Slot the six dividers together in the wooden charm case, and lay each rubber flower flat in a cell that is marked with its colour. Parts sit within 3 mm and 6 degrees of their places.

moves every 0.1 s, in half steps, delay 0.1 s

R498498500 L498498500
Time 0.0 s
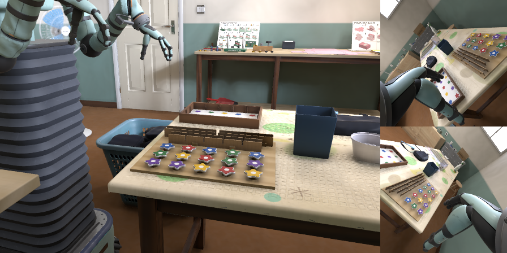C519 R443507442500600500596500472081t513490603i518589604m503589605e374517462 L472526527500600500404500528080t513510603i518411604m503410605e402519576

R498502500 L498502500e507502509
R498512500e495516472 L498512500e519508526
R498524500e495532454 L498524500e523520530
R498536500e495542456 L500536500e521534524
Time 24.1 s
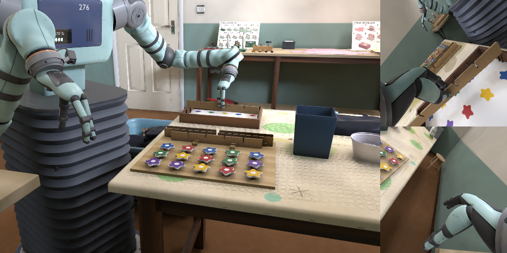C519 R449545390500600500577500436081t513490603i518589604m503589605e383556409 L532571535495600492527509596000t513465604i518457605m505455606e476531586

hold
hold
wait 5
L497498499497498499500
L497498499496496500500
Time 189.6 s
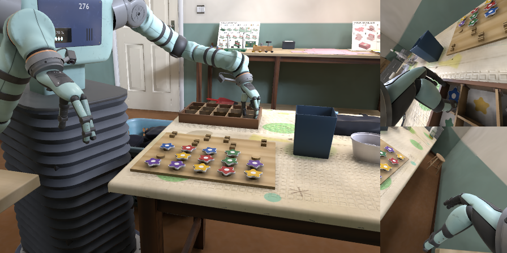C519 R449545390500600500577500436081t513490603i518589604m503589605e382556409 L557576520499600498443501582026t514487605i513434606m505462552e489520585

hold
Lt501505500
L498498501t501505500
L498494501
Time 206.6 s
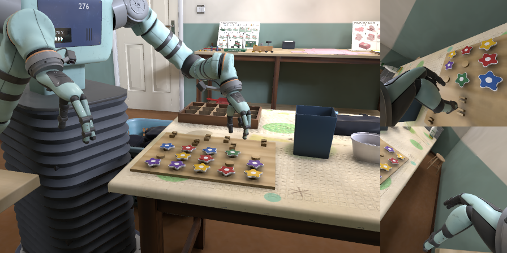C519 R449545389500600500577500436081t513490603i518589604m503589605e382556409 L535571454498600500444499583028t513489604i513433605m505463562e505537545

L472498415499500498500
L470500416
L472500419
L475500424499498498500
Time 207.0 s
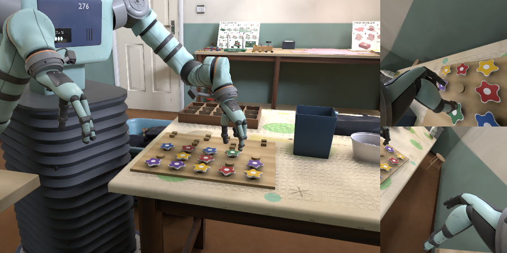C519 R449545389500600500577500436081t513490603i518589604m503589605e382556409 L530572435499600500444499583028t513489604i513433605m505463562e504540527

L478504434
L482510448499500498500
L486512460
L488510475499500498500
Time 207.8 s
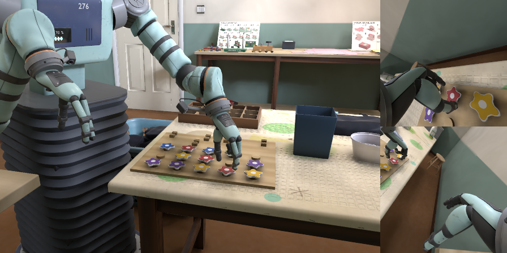C519 R449545389500600500577500436081t513490603i518589604m503589605e382556409 L525576421500600500443500582028t513489604i513433605m505463562e501541513

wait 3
L501498502
hold
L499498503
hold
L499496503
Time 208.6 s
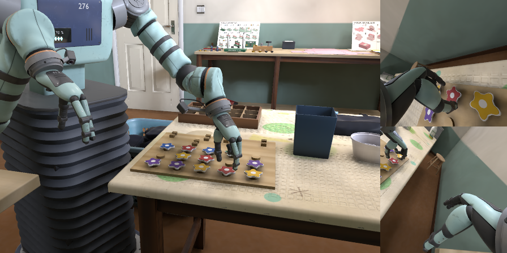C519 R449545389500600500577500436081t513490603i518589604m503589605e382556409 L525576421500600500443500582028t513489604i513433605m505463562e501541513

hold
Lt500501500i500499500
L498500501
L499504503i500499500
L498508504
L499510505
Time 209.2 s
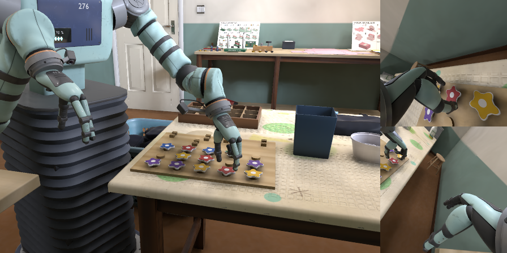C519 R449545389500600500577500436081t513490603i518589604m503589605e382556409 L525577421500600500443500582029t513490604i513432605m505463562e501541514

L498510504
L498510501
L498508501
L498504501
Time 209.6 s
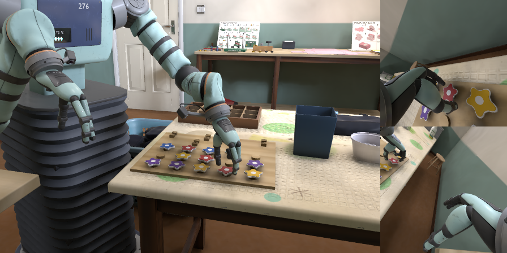C519 R449545389500600500577500436081t513490603i518589604m503589605e382556409 L525580422500600500443500582029t513490604i513432605m505463562e500542514

hold
L498498501
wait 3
Lt500495500i500505500
hold
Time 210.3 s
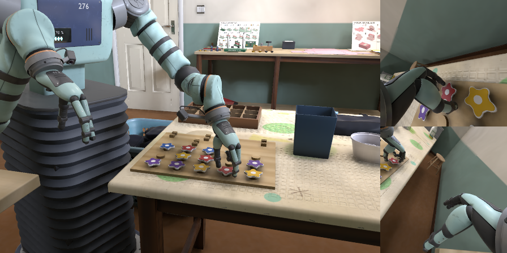C519 R449545389500600500577500436081t513490603i518589604m503589605e382556409 L525581422500600500443500582028t513489605i513433605m505463562e500542514

Lt500495500i500505500
Lt500496500i500505500
Lt499498500i500503500
Lt500496499i501505499m500500498
Lm500500497
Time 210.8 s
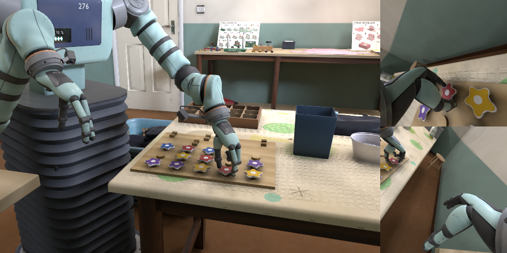C519 R449545389500600500577500436081t513490603i518589604m503589605e382556409 L525581422500600500443500582023t513486605i513436606m505463562e500542514

Lt500494499i500506499
Lm500500497
hold
Lt501494499m500500498
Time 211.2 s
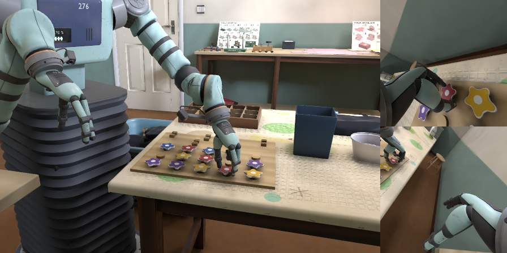C519 R449545389500600500577500436081t513490603i518589604m503589605e382556409 L525581422500600500443500582022t513485604i512437605m505463558e500542514

L498494501m500500498
L498490501t501493499
L499484503i501506499
L500476504m500500499
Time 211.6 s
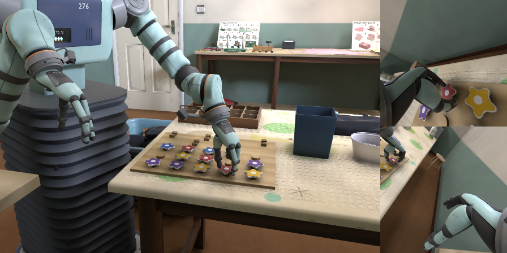C519 R449545389500600500577500436081t513490603i518589604m503589605e382556409 L525580422500600500443500582022t513485604i512437605m505463556e500542514

L502470512i501507499
L505470525
L510470538
L514472549m500500499
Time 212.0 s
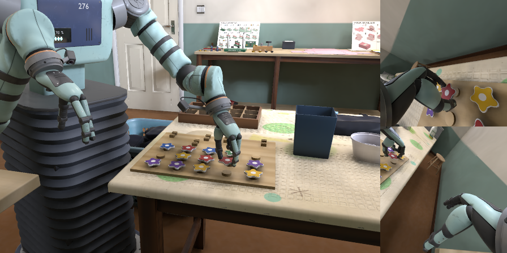C519 R449545389500600500577500436081t513490603i518589604m503589605e382556409 L526574425500600500443500582022t513485604i513437605m505463555e502541519

L520480560t500492499i501508499
L524488569t500491499m500499498
L524492578
L524498583
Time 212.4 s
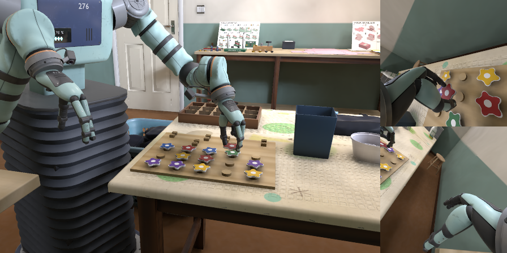C519 R449545389500600500577500436081t513490603i518589604m503589605e382556409 L531571439500600500443500582022t513484604i513438605m505463554e504540533

L526500582501500502500t501492499
L526500582
L526500582
L525500585
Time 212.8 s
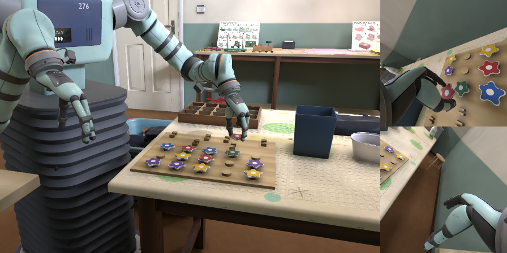C519 R449545389500600500577500436081t513490603i518589604m503589605e382556409 L537571458500600500443500582022t513484604i513437605m505462553e504536550

L524498586
L521496585
L521496585500502500500
L524500586
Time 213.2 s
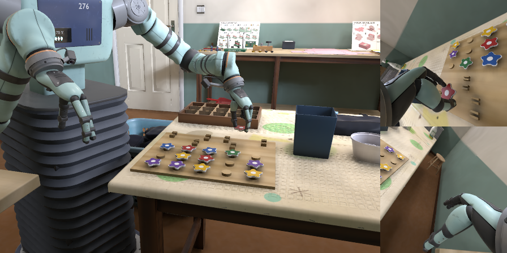C519 R449545390500600500577500436081t513490603i518589604m503589605e382556409 L542571477500600500443500582022t513484604i513438605m505462553e501529566

L525500585
L527500584
L526498582
L527496584e480470541
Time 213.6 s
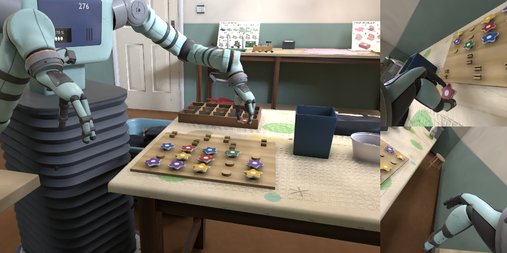C519 R449545390500600500577500436081t513490603i518589604m503589605e382556409 L548572493500600500444500583022t513484604i513438605m505462553e498522576

L525496585
L524500583
L523500581
L522498579
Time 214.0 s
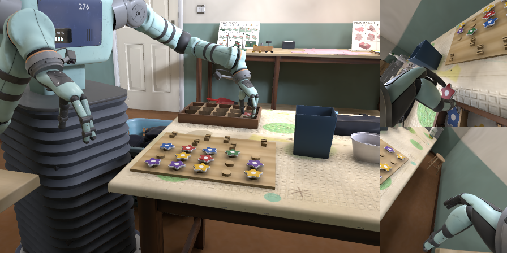C519 R449545390500600500577500436081t513490603i518589604m503589605e383556409 L555572514500600499444500583022t513484604i513438605m505462553e492514587

L523496581e480488518
L524494586500500500500
L520496583
L520500576
